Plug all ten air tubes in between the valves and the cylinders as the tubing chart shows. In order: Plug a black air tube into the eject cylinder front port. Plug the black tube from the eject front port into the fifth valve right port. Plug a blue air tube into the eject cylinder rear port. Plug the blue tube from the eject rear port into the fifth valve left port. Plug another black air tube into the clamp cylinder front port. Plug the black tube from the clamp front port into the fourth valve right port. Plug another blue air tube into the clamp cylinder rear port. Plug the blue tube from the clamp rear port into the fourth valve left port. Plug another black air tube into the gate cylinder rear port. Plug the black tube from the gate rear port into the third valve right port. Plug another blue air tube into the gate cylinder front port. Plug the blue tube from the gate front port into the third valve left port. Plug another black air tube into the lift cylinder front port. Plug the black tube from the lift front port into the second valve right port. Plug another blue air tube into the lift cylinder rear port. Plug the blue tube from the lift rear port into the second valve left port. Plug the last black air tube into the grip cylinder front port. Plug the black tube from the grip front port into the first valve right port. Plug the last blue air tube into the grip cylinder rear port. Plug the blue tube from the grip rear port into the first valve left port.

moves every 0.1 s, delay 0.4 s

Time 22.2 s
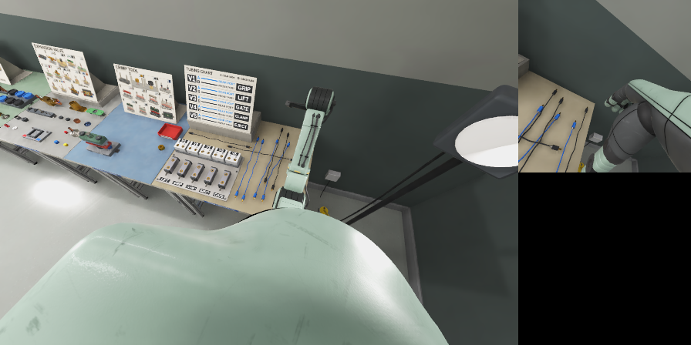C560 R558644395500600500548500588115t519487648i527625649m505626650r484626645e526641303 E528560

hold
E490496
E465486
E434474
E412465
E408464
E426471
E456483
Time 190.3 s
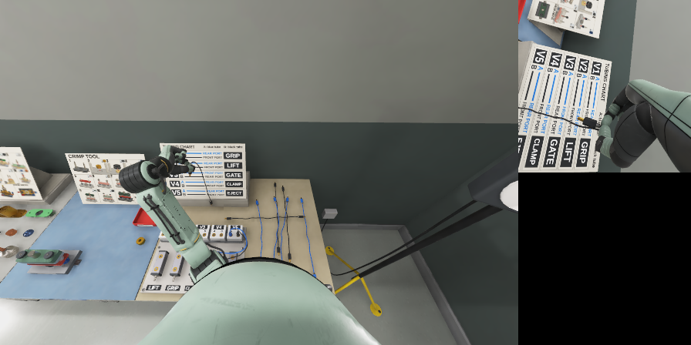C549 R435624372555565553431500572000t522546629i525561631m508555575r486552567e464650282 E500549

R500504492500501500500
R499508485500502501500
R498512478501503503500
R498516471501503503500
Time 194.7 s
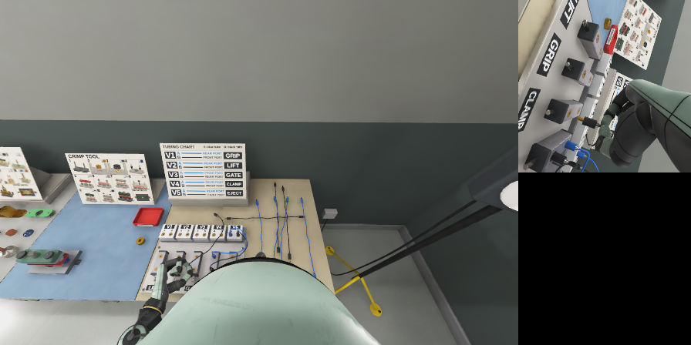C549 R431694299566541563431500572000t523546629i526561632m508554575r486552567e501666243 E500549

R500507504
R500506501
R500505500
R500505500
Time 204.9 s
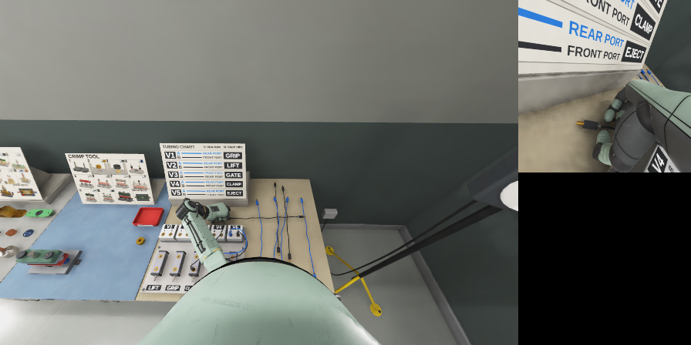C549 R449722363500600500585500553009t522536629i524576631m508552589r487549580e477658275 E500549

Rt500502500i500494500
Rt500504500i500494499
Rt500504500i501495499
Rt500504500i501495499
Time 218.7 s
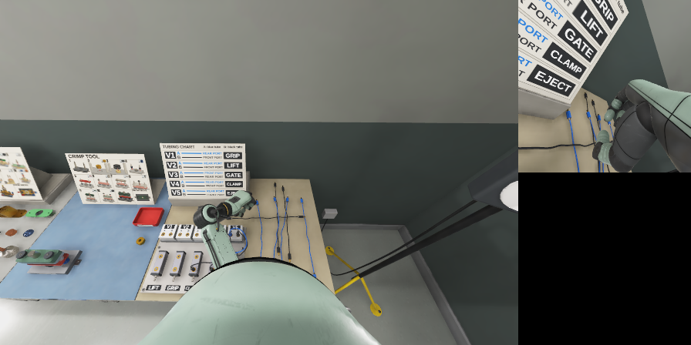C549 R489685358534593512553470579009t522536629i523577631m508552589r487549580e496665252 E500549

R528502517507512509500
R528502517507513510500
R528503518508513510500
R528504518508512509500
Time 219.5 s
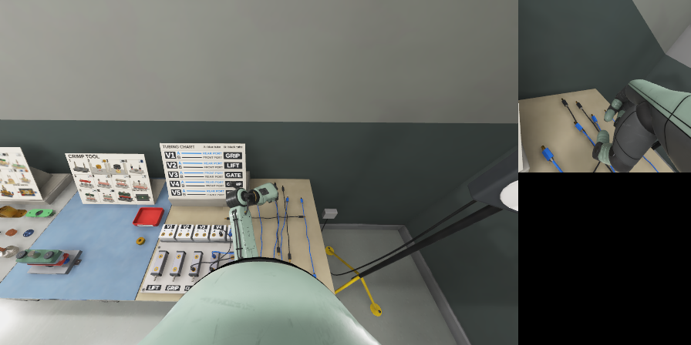C549 R513688374510596525587479545009t522536629i523577631m508552589r487549580e497664262 E500549

R510530507503508508500
R504536503502506507500
R500537500501504504500
R500533499
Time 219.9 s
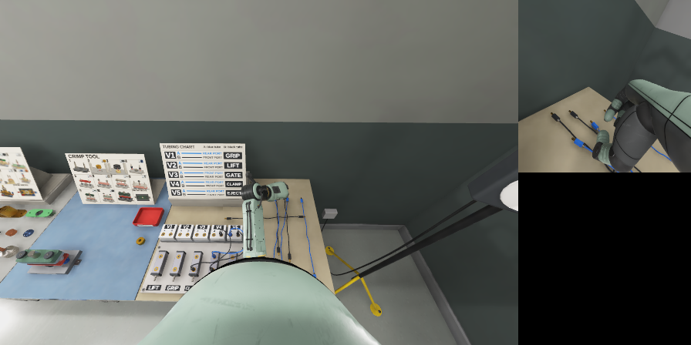C549 R524691382501594534596490526009t522536629i523577631m508552589r487549580e500663267 E500549

R500526499
R500517499500500500500
R499509499
hold
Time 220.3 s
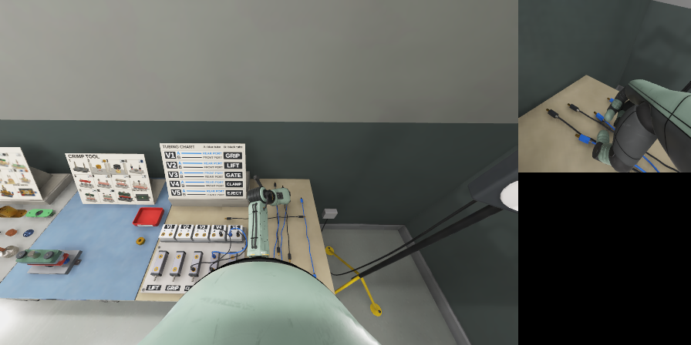C549 R527706384495593537599499516009t522536629i523577631m508552589r487549580e501663268 E500549

hold
R500500500
hold
R500502501
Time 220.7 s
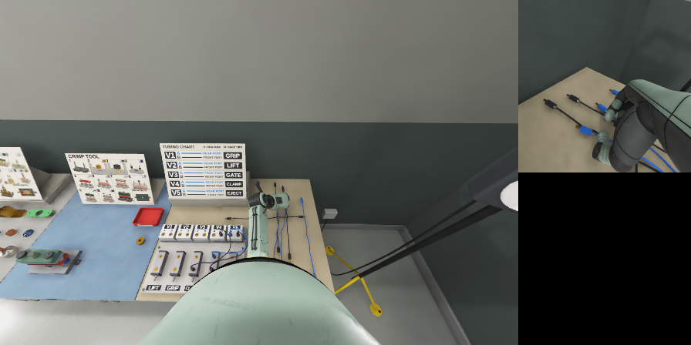C549 R527714384495593537599499516009t522536629i523577631m508552589r487549580e501663268 E500549

R500507502500501501500
R499511503
R499514503
R499514502
R500511501
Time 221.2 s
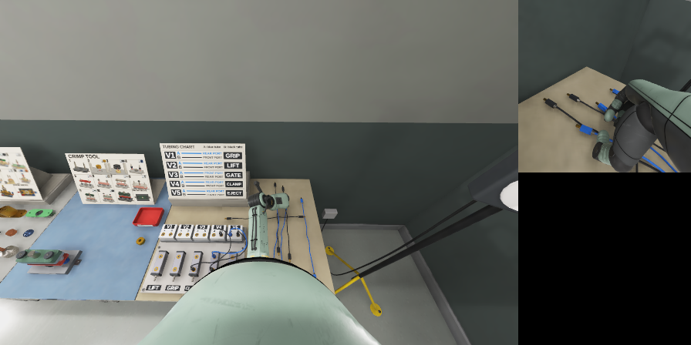C549 R527715384495593537599499516009t522536629i523577631m508552589r487549580e501663268 E500549

R500507500
R500505500
R500504500
hold
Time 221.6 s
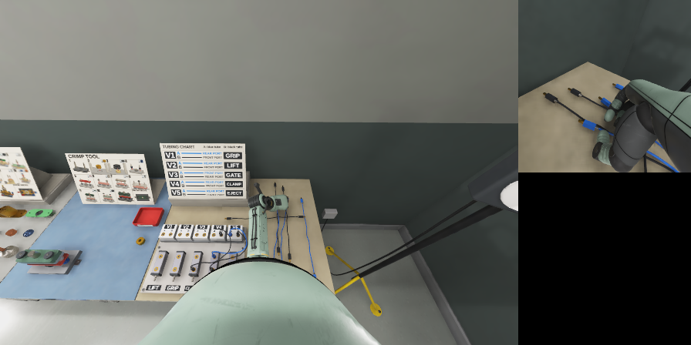C549 R526721385494593537599500515009t522536629i523577631m508552589r487549580e501662269 E500549

hold
hold
Rt500504500i500496500
Rt500505500i501495500
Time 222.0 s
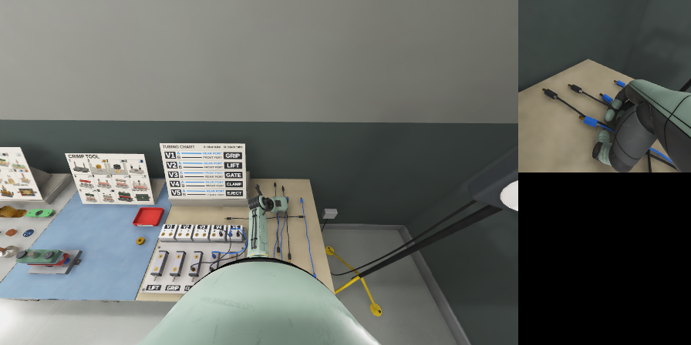C549 R526724385494593537599500515009t522536629i523577631m508552589r487549580e501662270 E500549

Ri501494500
Ri501494500
Ri501495500
Rt500502500i501494500
Rt500503500i500494500
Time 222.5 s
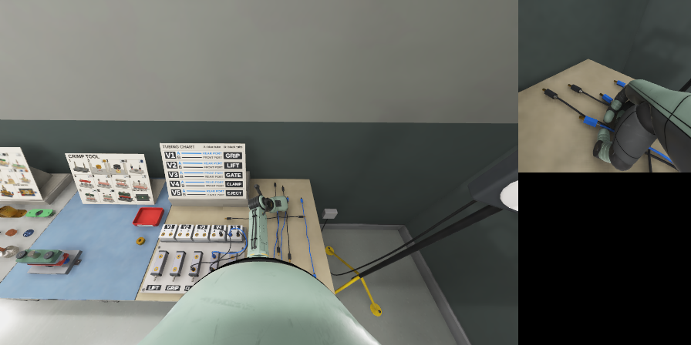C549 R526723385494593537599500515004t522540629i524573631m508552589r487549580e501662270 E500549

Rt500504500i500495500
Rt500505500i501495499
Rt500505499i501495498
Rt500505499
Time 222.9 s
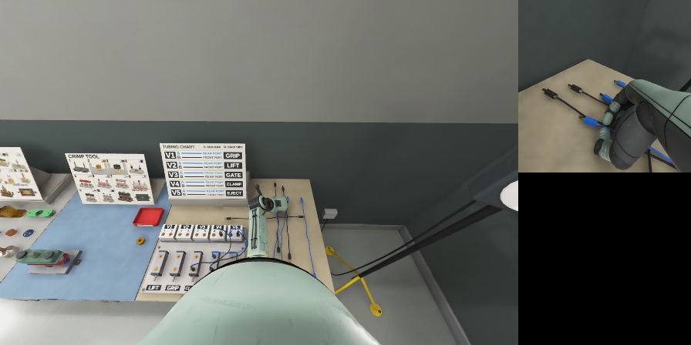C549 R526723385494593537599500515000t522542629i525566631m508552589r487549580e501662270 E500549

Rt500504497
Rt501513493i502488492m500500498r500500497
Rt503520487i504481486m500500496r500500496
Rt503524485i504478483
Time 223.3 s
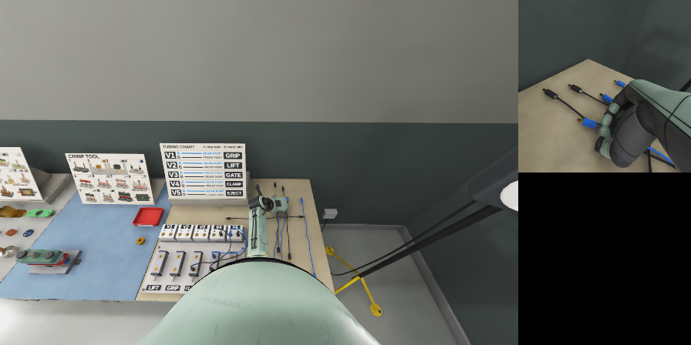C549 R526723385494593537599500515000t523545630i525563632m508552589r487549580e501662270 E500549

Ri504479484m500500496r500500497
Rm500500496r500500497
Rm500500496r500500497
Ri505479484m500500496r500500497
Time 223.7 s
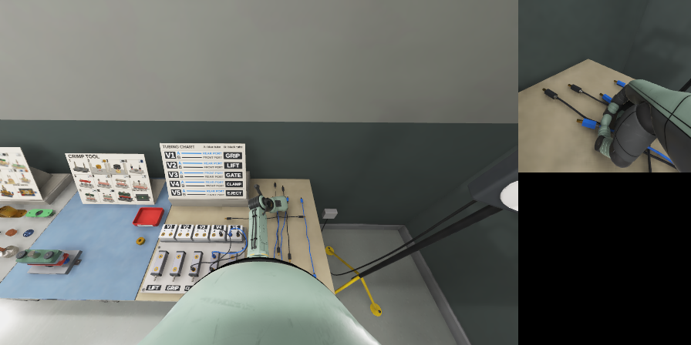C549 R526724385494593537599500515000t523546629i526562631m508552586r487549576e501662270 E500549

Rm500500496r500501497
Rr500501497
R500499500m500500497r500501497
R500496500m500501497
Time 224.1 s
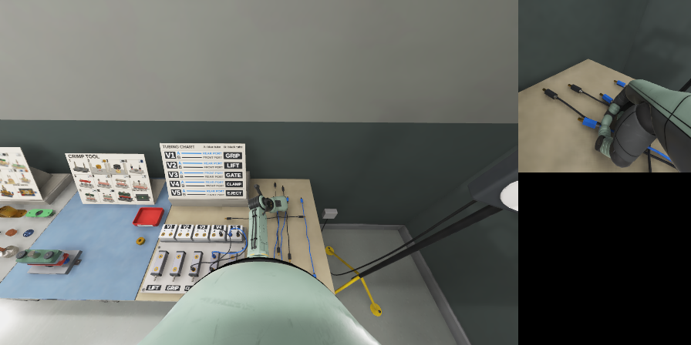C549 R526724385494593537599500515000t523546629i525561631m508553582r487549573e501662270 E500549

R500492499r500501498
R500487498r500502499
R500484498
R500486498
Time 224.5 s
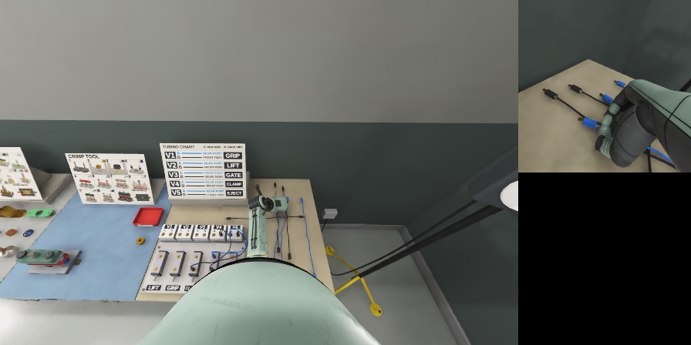C549 R526723385494593537599500515000t523546629i525561631m509553577r487550569e501662270 E500549

R500490498
hold
hold
hold
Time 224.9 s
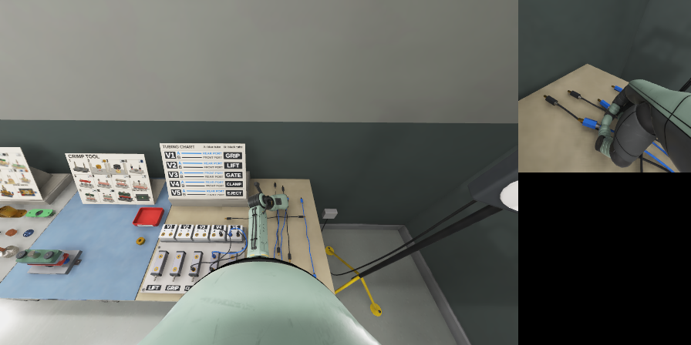C549 R526717385494593537599500515000t523546629i525561631m509554576r487552568e501662269 E500549

hold
R500499500
R500498500
R500495500
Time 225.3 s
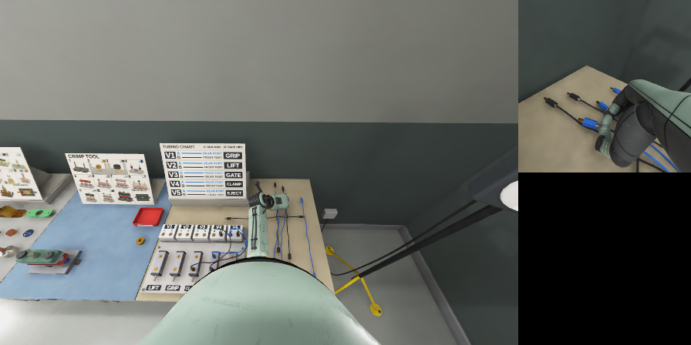C549 R526715384494593537599500515000t523546629i525561631m509554576r487552568e501663268 E500549

R500493500499499499500
R500490501498497498500
R500487501498496497500
R500483501498495496500
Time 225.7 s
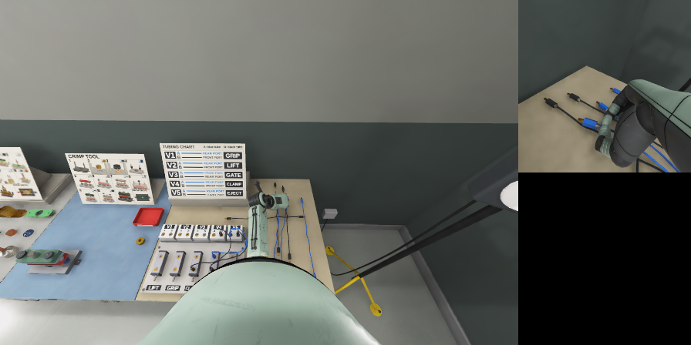C549 R526715384494593537599500515000t523546629i525561631m509554576r487552568e501663268 E500549

R499480501497493495500
R499477501496492494500
R499474501496492494500
R499470502495491493500
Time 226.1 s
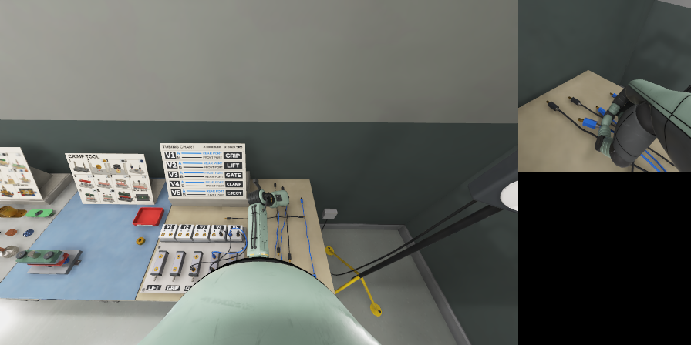C549 R526710384496594534598497520000t523547629i525561631m509554576r487552568e500662269 E500549

R499467502495489492500
R499466502494488491500
R498465501493488490500
R498463500493487489500
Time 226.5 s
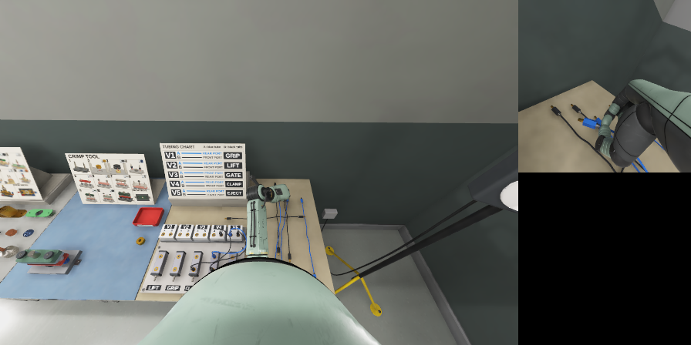C549 R526699384501596528594490532000t523547629i525561631m509554576r487552568e500662269 E500549

R498463499493487489500
R497463498492488489500
R497464495492488489500
R496465492492487490500
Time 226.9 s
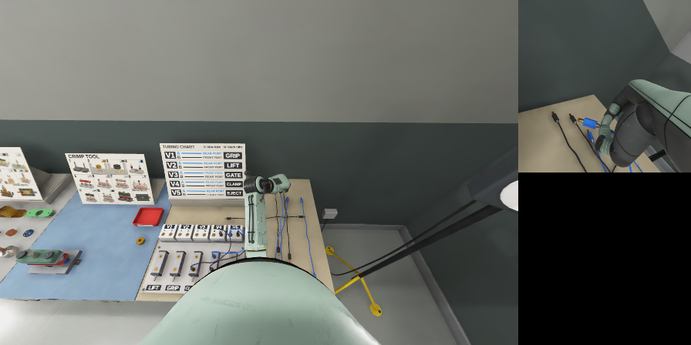C549 R526683385511597520584480550000t523547629i525561631m509554576r487552568e500661272 E500549

R495466490492487490500
R495468488492488489500
R494472485492488489500
R493475482492488490500
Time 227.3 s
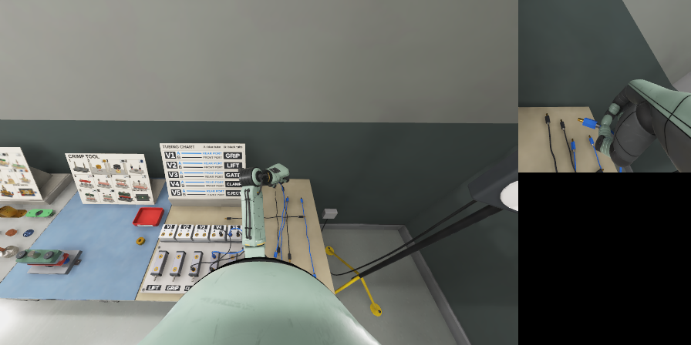C549 R525667382524596512569474568000t523547629i525561631m509554576r487552568e499660276 E500549

R493478479491488490500
R493480478491488490500
R493482477491488490500
R493483477491488490500
